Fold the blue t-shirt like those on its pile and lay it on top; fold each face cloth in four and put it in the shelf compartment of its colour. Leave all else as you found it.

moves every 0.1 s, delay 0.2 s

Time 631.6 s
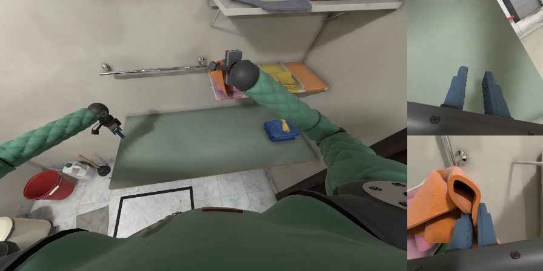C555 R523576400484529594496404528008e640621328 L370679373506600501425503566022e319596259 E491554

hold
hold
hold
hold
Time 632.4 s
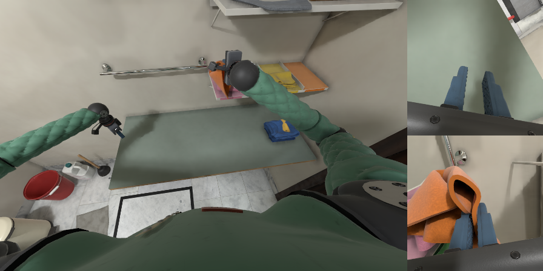C555 R523576400484529594496404528008e640621328 L370679373506600501425504566022e319596259 E491554

Re486521495
Re477531493
Re472535491
Re469536490
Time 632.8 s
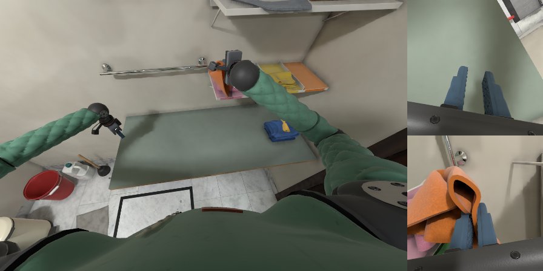C555 R523576400484529594496404529008e638624327 L370679373505600501425503566022e319596259 E491554

Re468535489
Re467533489
Re465533489
Re463531489
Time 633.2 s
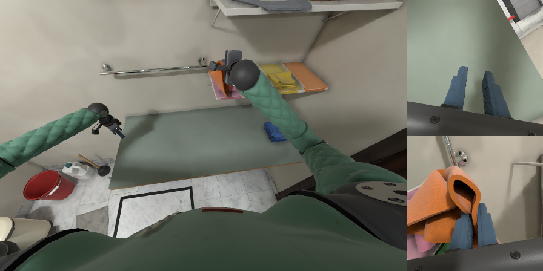C555 R523576400484529594496404529008e624641322 L370679373506600501425504566022e319596259 E491554

Re462529489
Re460528488
Re458527487
Re457525487
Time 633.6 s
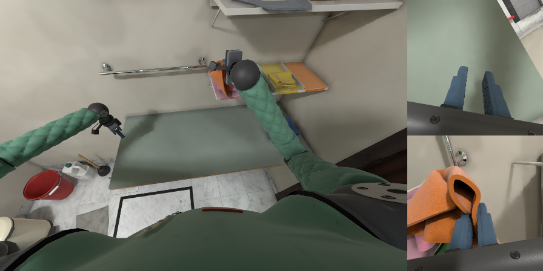C555 R523576400484529594496404529008e613651318 L370679373506600501425504566022e319596259 E491554

Re455524487
Re455521487
Re455519487
Re469511492
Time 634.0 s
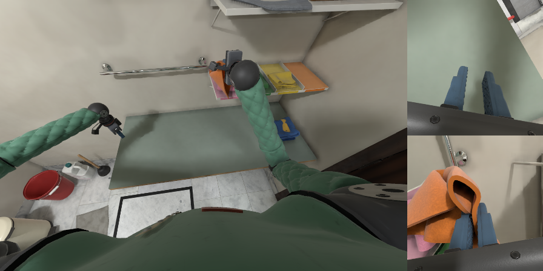C555 R524575400484529594496404529008e597661313 L371679373506600501425504566022e319596259 E491554

hold
hold
hold
R511495499
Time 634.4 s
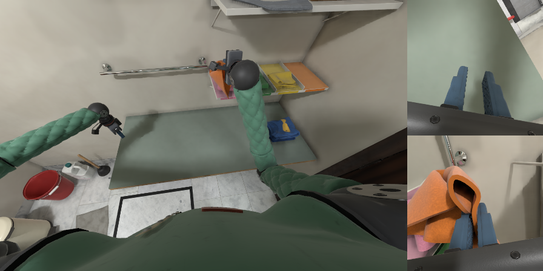C555 R524575401484529594496404528008e585667309 L371679374506600501425504566022e320596259 E491554

R520490499
R530487499e516493504
R536486499e521491503
R539487501e523492502
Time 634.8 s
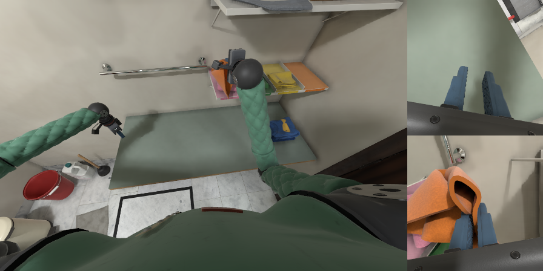C555 R529573401484529594496404528008e589665309 L371679373506600501425504566022e320596259 E491554

R539489502e523493500
R539492502e523495496
R539494501e522495492
R538495502e522496491
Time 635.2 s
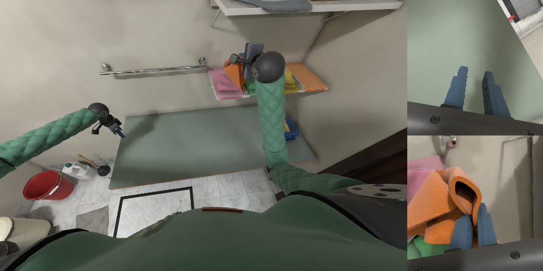C555 R544569402484529594496404529008e599663309 L371679373505600501425504566022e319596259 E491554

R538496502e521496491
R539497503e521496490
R540497503e520497489
R541497503e520496489
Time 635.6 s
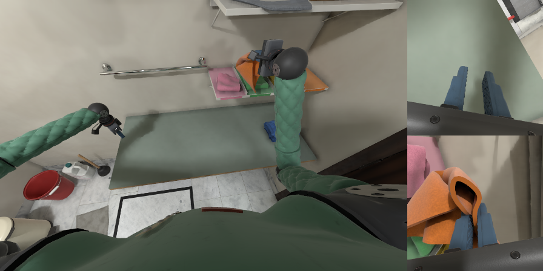C555 R557568403484529594496404529008e607662306 L370679373506600501425504566022e319596259 E491554

R540497502e518496489
R538498503e516496489
R538498504e516496490
R539499505e515496490
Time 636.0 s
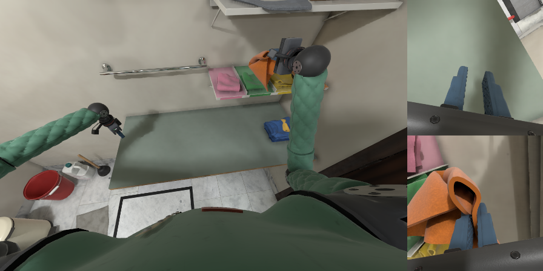C555 R573567405484529594496404529008e616660300 L370679373506600501425504566022e319596259 E491554

R539499505e514496492
R539498505e513494493
R539499505e514494492
R538500504
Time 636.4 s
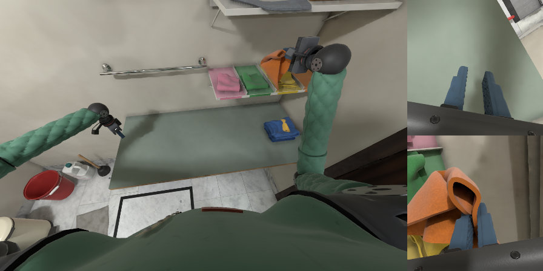C555 R588567407484529594496404528008e624659296 L370679374506600501425503566022e319596259 E491554

R539500504
R540499504
R540499505
R539499505
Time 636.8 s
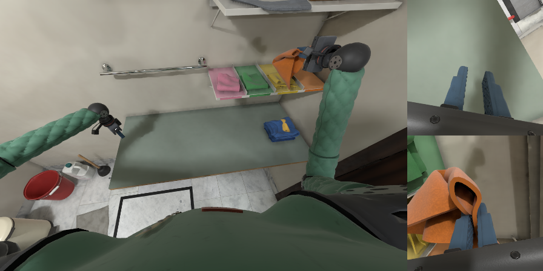C555 R604567410484529594496404528008e630657291 L370679374506600501425503566022e319596259 E491554

R538499504
R538498503
R540498504
R538499504500501500500
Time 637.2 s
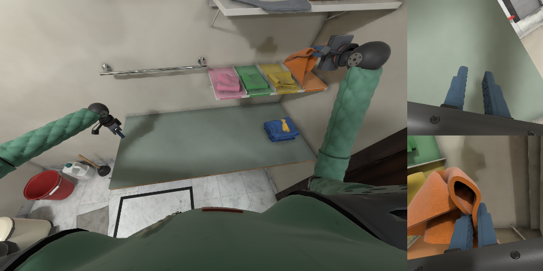C555 R622567412484529594496404528008e636654288 L370679374505600501425503566022e319596259 E491554

R538501504
R538502504
R537502505
R538501504500500500500
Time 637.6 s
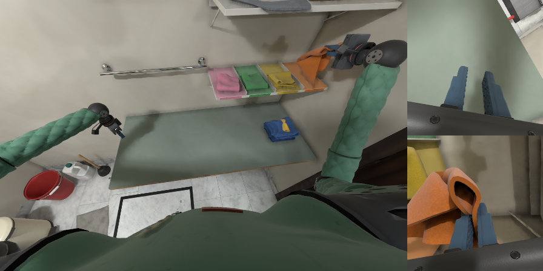C555 R635568414484529594496404529008e639652287 L370679374505600501425503566022e318596259 E491554

R538501504
R534501503
R529501503500501500500
R523501503
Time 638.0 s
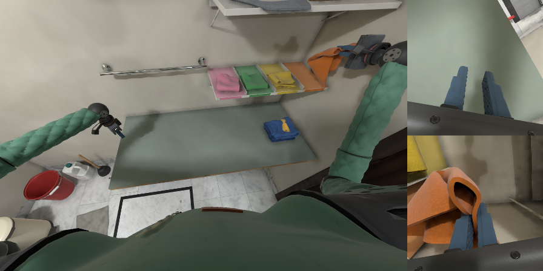C555 R653569417484530594496405529008e644648285 L370679374505600501425503566022e318596259 E491554

R517501502
R508500500
hold
hold
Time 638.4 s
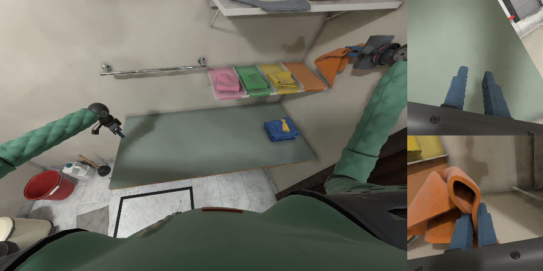C555 R662570419485530594496405530008e646647285 L370679374505600501425503566022e318596259 E491554

hold
hold
R499498499
hold
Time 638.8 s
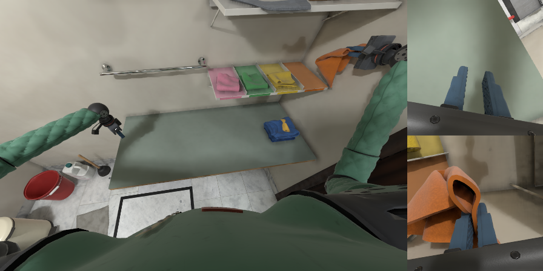C555 R662570419485530594496405530008e646647285 L370679374505600501425503566022e318596259 E491554

R499497499
hold
R499498498
hold
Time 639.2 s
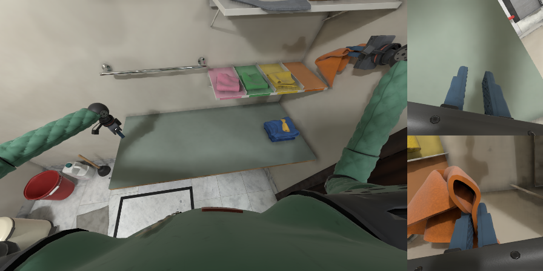C555 R662570419485530594496405530008e646647286 L370679374505600501425503566022e318596259 E491554

hold
hold
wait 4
R501503492496499500500
R503510485492499499500
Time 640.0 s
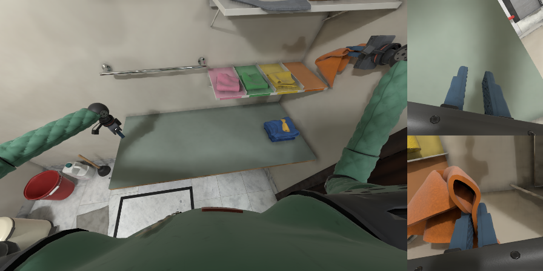C555 R662570419485530594496405530008e646647286 L370679374505600501425503566022e318596259 E491554

R506516482488500498500
R507521483486500498500
R506526487486500498500
R505530492487500498500
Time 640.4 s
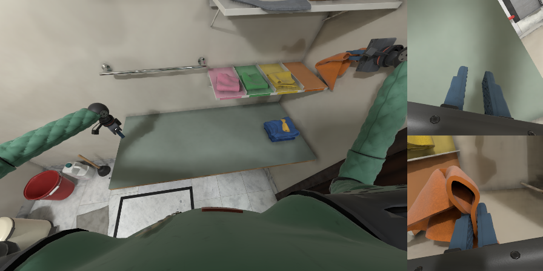C555 R663575415485540591494408539008e650645282 L370679374505600501425503566022e318596259 E491554

R503530497488500498500
R500527501490500499500
R497520511493500499500
R496513520495500499500
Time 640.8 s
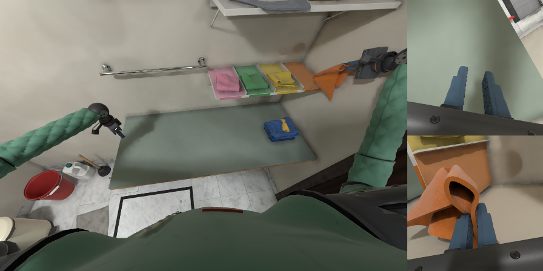C555 R665589412486558581492418557007e654642276 L370679374505600501425503566022e318596260 E491554

R495506525
R494502527
R494499527e502488523
R494498527
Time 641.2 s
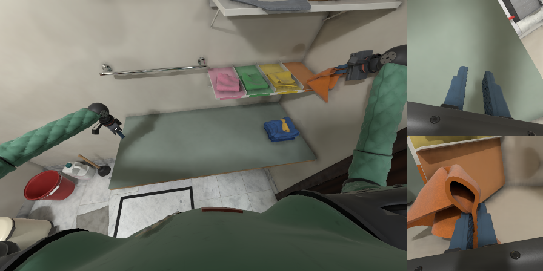C555 R664594419487562577491422562007e655640280 L370679374505600501425503566022e318596260 E491554

R494498527
R493498527
R493499527
R494499527501500500500
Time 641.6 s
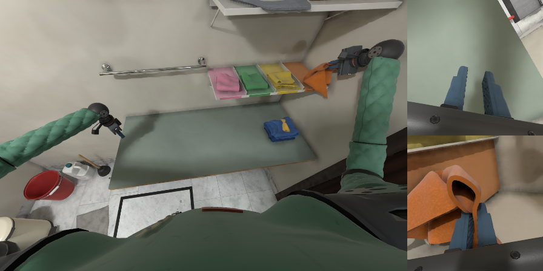C555 R661594433487562577491422562007e655635291 L370679374505600501425503566022e318596259 E491554

R494498527
R493498526501500500500
R493498526502500500500
R494499525
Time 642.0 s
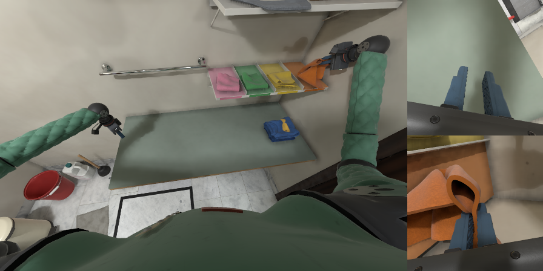C555 R659595443487562577491421561007e653633297 L370679373505600501425503566022e318596259 E491554

R494498523
R494497520501501500500
R494497516
R495498511501500500500
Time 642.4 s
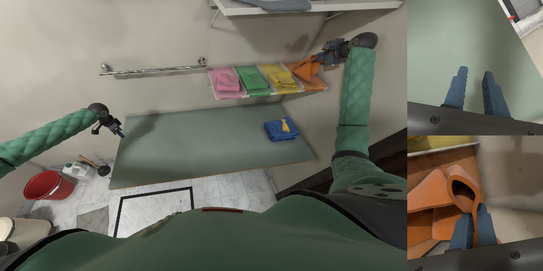C555 R656595455487560579491420560007e649630307 L370679373505600501425503566022e318596259 E491554

R498498505
hold
hold
hold
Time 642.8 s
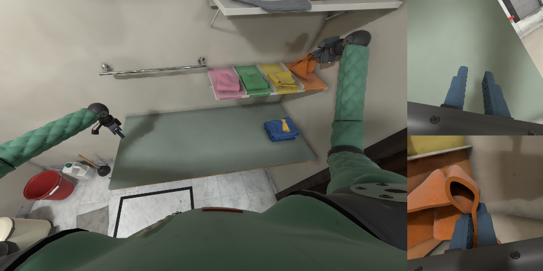C555 R655595460487560579491420559007e648629310 L370679373505600501425503566022e318596259 E491554

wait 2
R499501494499500500500
R499504488
R500507483498500500500
R500509480497500499500
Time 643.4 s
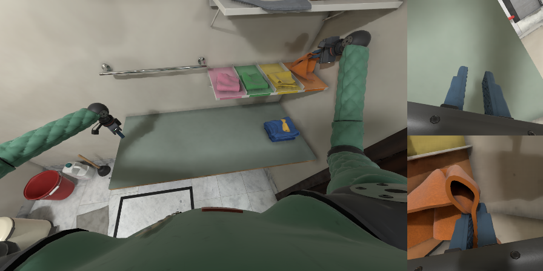C555 R655596458487560579491420559007e648630308 L370679373505600501425503566022e318596259 E491554

R500510479497500499500
R500512480497500500500
R500513481497500500500
R500514483496500499500
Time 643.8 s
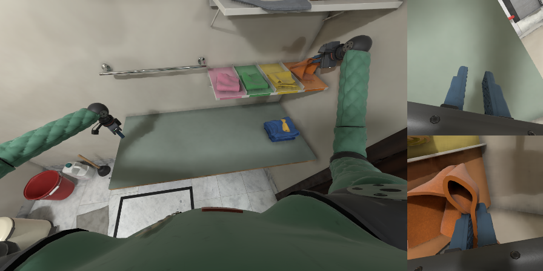C555 R655600451487563577491422562007e650633301 L370679373505600501425503566022e318596259 E491554

R500516483495500499500
R501516484495500499500
R500516487495500499500e503500493
R500515489495500499500e503499496
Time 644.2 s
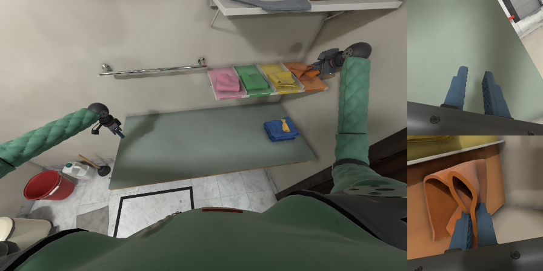C555 R656607444488567573490426566007e651636296 L370679373505600501425503566022e318596259 E491554

R500512492496500500500e501499499
R500509495497499500500
hold
hold
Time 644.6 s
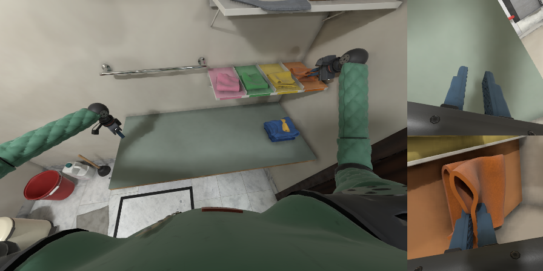C555 R656613441488571570490429570007e653636293 L370679373505600501425503566022e318596259 E491554

hold
R499497499500500500540
R500495499500500500540
R500494499500500500540
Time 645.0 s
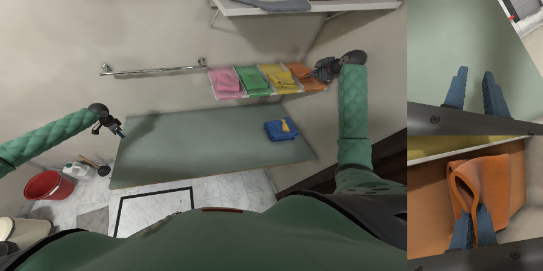C555 R656614441488571569489430571007e653636292 L370679373505600501425503566022e318596259 E491554

R500494498500500500531
R500495496
R500496494
R500497491
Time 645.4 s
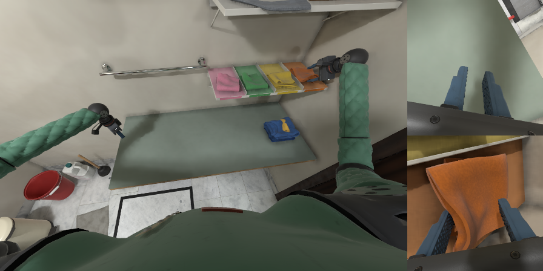C555 R656613440488571569489430571062e653636293 L370679373505600501425503566022e318596259 E491554

R500498489
R501497486
R502495483
R503495478
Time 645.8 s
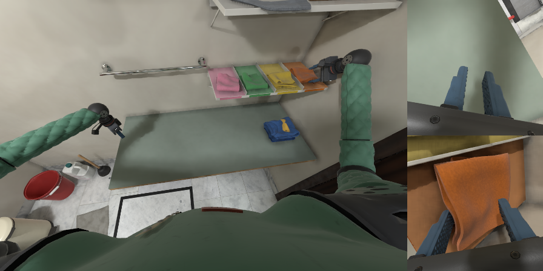C555 R656612437488571569489430571062e654636291 L370679373505600501425503566022e318596259 E491554

R503496474
R502495470501500500500
R499493469
R495493468501500500500
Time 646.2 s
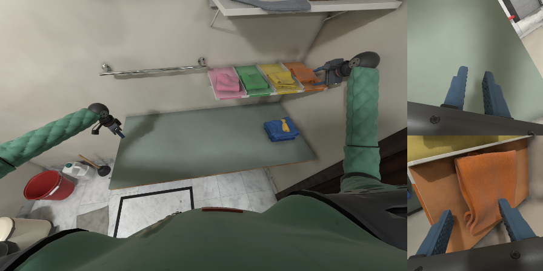C555 R658611427488571569489430570062e655639282 L370679373505600501425503566022e318596259 E491554

R491494469
R487496473
R486496479
R491497487
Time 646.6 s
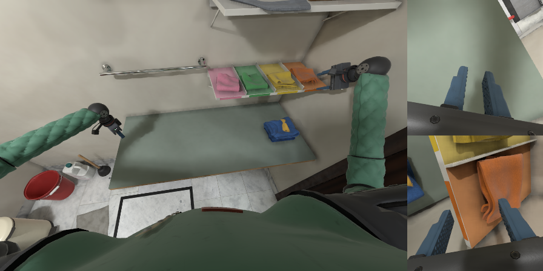C555 R655609415488570570489429569062e655643273 L370679374505600501425503566022e318596260 E491554

hold
hold
hold
hold
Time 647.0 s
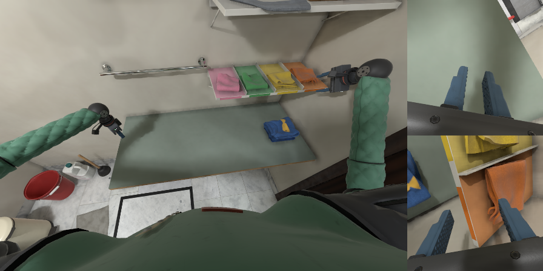C555 R652608412488570570489429570062e654644271 L370679374505600501425503566022e318596260 E491554

R493499490500500500508 L502494492502500501540
R485500481 L503490485503500501540
R477502472499500500500 L505485479504500501540
R473504468 L506483476504500500540
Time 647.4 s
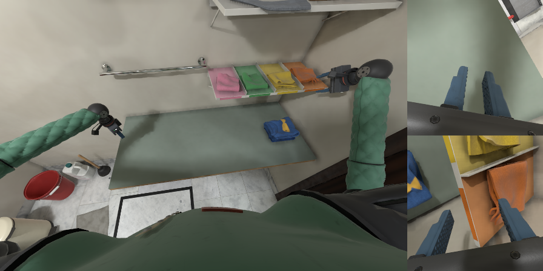C555 R651609409488571570489429570067e654645270 L370678372505600502425502566022e318596258 E491554

R470505469498500500500 L506483476504500500540
R467507472497500500500e494509486 L505484477504500500540
R468510475497500499500e496507487 L505485479504500500540
R468513476497500499500e494508487 L506485479503500500532e493486486
